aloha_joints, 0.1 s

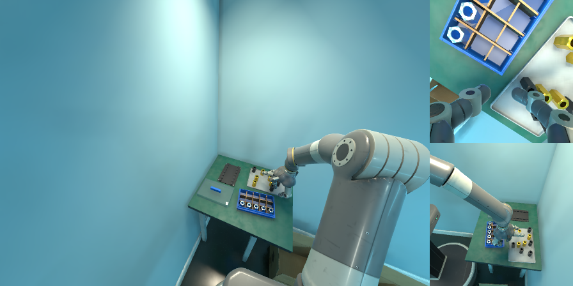R joints 11 33 11 105 -18 47 -43, 606 -10 906, 4 3 -100, 84 54 5, 30, tips 0 -28 176, 30 125 157, 0 25 178, -30 124 157. Torso joints 755. Base. Camera 21 184 1637, 75 25 -61, 32 -95 0
[0.185, 0.577, 0.187, 1.830, -0.322, 0.827, -0.744, 0.19, 0.000, -0.028, 0.176, 0.030, 0.125, 0.157, 0.000, 0.025, 0.178, -0.030, 0.124, 0.157, 0.755, 0.000, 0.000, 0.000]

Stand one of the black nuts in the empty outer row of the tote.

[0.226, 0.699, 0.231, 1.606, -0.396, 0.957, -0.989, 0.20, 0.000, -0.027, 0.176, 0.030, 0.125, 0.157, 0.000, 0.025, 0.178, -0.030, 0.124, 0.157, 0.755, 0.000, 0.000, 0.000]
